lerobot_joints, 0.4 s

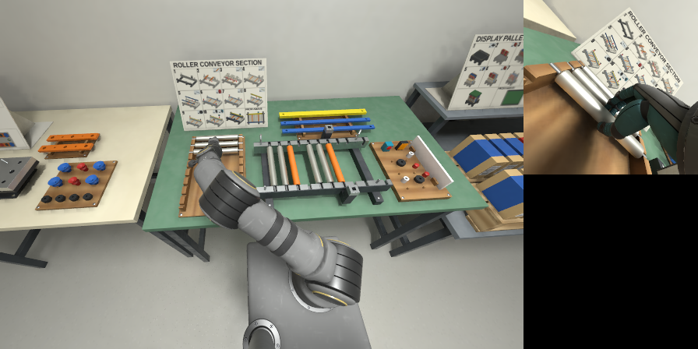R joints -65 55 -35 86 -68 15 115, 580 310 841, 34 0 -94, 94 0 34, 20, tips 13 23 104, 20 56 105, 5 56 105. Torso joints 505. Base. Camera 11 155 1466, 57 -4 -82, -7 -100 0
{"j1.pos": -64.7, "j2.pos": 54.5, "j3.pos": -35.0, "j4.pos": 85.9, "j5.pos": -68.2, "j6.pos": 15.1, "j7.pos": 115.4, "grip.pos": 25, "thumb_x.pos": 12.8, "thumb_y.pos": 23.2, "thumb_z.pos": 104.1, "index_x.pos": 19.5, "index_y.pos": 55.7, "index_z.pos": 104.8, "middle_x.pos": 5.2, "middle_y.pos": 55.6, "middle_z.pos": 104.9, "t1.pos": 505.2, "forward.pos": 0.0, "left.pos": 0.0, "turn_left.pos": 0.0}

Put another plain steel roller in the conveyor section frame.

{"j1.pos": -61.1, "j2.pos": 43.8, "j3.pos": -29.1, "j4.pos": 88.5, "j5.pos": -62.0, "j6.pos": 23.7, "j7.pos": 103.3, "grip.pos": 6, "thumb_x.pos": 13.9, "thumb_y.pos": 35.5, "thumb_z.pos": 100.5, "index_x.pos": 18.9, "index_y.pos": 50.4, "index_z.pos": 103.4, "middle_x.pos": 5.0, "middle_y.pos": 48.9, "middle_z.pos": 103.1, "t1.pos": 505.3, "forward.pos": 0.0, "left.pos": 0.0, "turn_left.pos": 0.0}
